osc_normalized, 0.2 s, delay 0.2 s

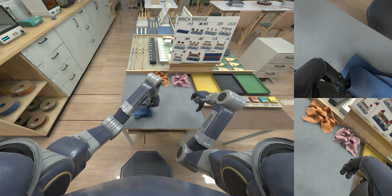R 431 -303 124, 0 1 -100, 100 0 0, 70, tips 15 4 124, 24 89 125, 6 89 125, -10 40 66, -21 39 60. L 465 -2 61, 22 56 -80, 19 78 60, 0, tips 17 -41 125, 26 -51 126, 5 -48 125, -10 -43 56, -22 -42 51. Base. Head 0 54. Camera 106 -1 644, 58 0 -81, 0 -100 0

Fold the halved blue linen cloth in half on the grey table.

[0.000, 0.000, 0.000, 0.000, 0.000, 0.000, -0.45, 0.000, 0.000, 0.000, 0.000, 0.000, 0.000, 0.000, 0.000, 0.000, 0.000, 0.000, 0.000, 0.000, 0.000, 0.000, -0.007, -0.006, -0.005, -0.031, -0.061, 0.067, 1.00, 0.000, 0.000, 0.000, 0.000, 0.000, 0.000, 0.000, 0.000, 0.000, 0.000, 0.000, 0.000, 0.000, 0.000, 0.000, 0.000, 0.000, 0.000, 0.000, 0.000]
